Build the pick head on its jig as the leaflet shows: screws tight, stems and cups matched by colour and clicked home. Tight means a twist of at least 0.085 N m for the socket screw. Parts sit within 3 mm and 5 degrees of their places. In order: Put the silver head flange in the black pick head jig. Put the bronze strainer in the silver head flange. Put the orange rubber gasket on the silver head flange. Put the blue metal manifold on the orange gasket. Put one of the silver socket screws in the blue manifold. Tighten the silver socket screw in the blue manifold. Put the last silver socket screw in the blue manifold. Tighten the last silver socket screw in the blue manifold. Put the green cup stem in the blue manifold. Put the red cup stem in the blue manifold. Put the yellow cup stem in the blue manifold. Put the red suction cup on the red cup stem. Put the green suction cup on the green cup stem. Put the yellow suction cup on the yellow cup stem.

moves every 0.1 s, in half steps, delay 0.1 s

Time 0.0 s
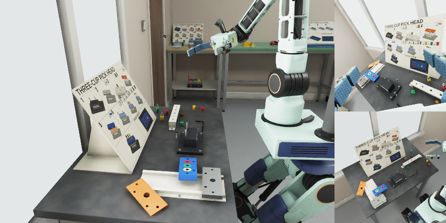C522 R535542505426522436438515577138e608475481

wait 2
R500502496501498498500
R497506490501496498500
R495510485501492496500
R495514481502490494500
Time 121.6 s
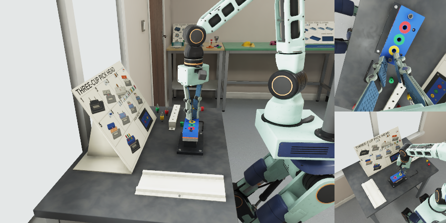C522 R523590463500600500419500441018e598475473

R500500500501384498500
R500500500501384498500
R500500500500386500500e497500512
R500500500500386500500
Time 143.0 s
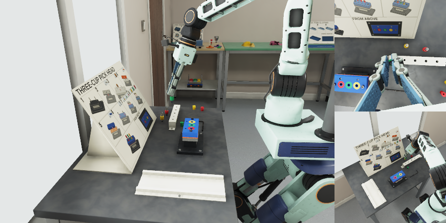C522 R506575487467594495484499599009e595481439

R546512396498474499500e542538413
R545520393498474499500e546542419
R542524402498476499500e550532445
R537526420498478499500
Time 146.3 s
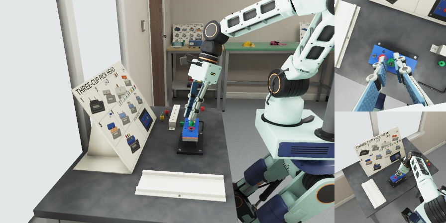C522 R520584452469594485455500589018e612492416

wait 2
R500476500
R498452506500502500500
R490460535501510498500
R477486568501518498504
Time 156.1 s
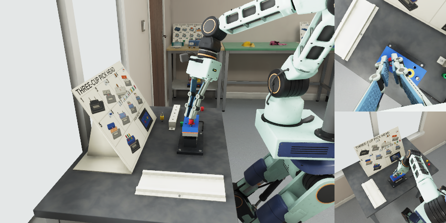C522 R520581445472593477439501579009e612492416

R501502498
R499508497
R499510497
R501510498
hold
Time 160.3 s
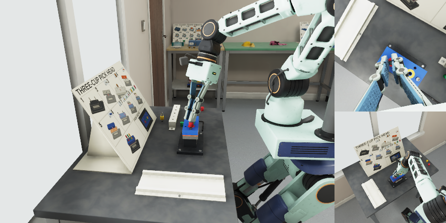C522 R520583445472593478439500579009e611493415

R501490496
hold
R503500497
R503504497
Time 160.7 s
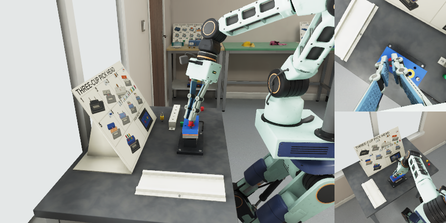C522 R520582445472593478439500579009e611493415

R501504496
hold
R501498496
hold
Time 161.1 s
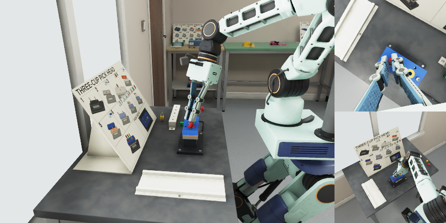C522 R520583445471593478439500579009e611493415

hold
R501504496
R501510496
R501514496
R501512496
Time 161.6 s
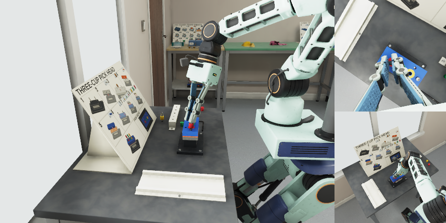C522 R520585445471593478439500579009e611493415

R501508496
hold
hold
R501510496
R501512496
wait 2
R501498496
R501486496
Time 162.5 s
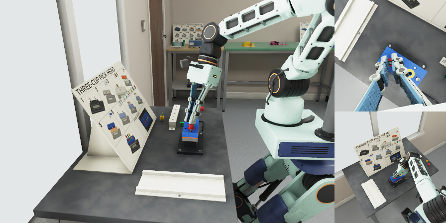C522 R520585445471593478439500579009e610493415

R501472496
R501464496
R501476496
hold
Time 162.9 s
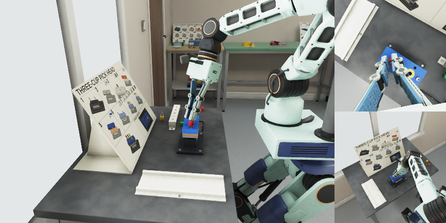C522 R520581445472593478439500579009e612493415

hold
R500500496
R498506495
R500510496
R499510497
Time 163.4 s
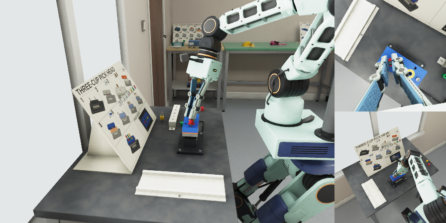C522 R520581444472593478439500579009e612493414

R501506498e496492511
hold
hold
hold
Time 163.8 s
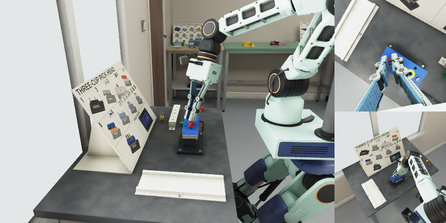C522 R520583444472593477439500579009e611492416

R500504496
R500508496
R499510497
R499512497
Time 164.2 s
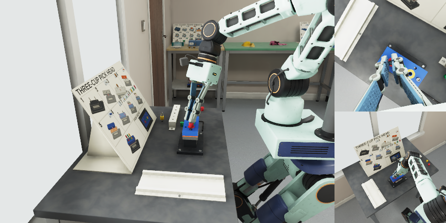C522 R520584444472593478439500579009e611492415

R499512497
R500510496
R500510496
hold
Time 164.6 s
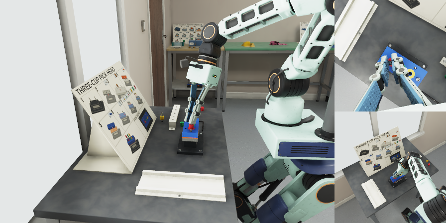C522 R520585445471593477439500579009e610492416

hold
R500512496
R500516496
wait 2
R500502496
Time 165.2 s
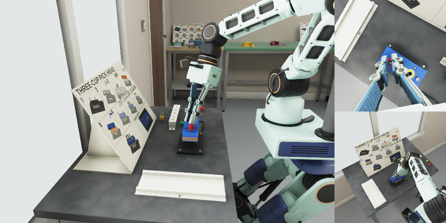C522 R520585445471593477439500579009e610492416

R500486496
R500472496
R500462496
R500474496
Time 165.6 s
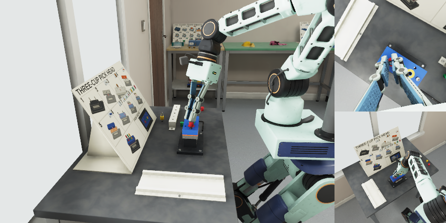C522 R520582445472593478439500579009e611493415

hold
hold
hold
R499506497
R501516498
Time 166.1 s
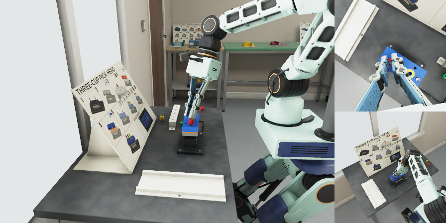C522 R520580444472593478439500579009e612493415

R501520498
R501516498
R499512497
R499510497
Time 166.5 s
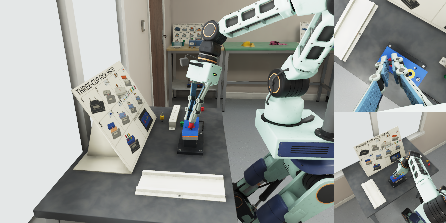C522 R520584444472593478439500579009e611492415

hold
hold
hold
R499504497498500499514
R499504497498500499509
